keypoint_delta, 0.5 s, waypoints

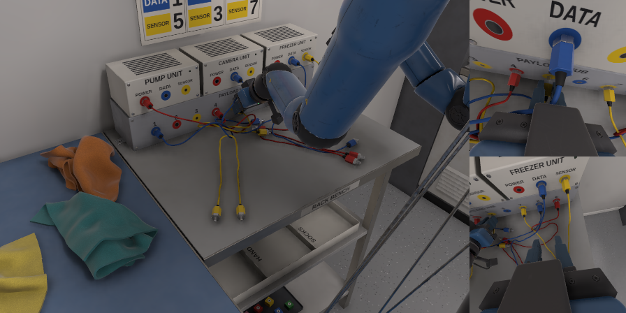R 274 443 1059, -31 85 43, 82 1 57, 29. L 25 578 1039, -40 71 58, 82 0 57, 16. Base. Camera 629, 1 59 81, 100 -2 0

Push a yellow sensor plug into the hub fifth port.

R500500500 L491499514485495495510495513 B499500500
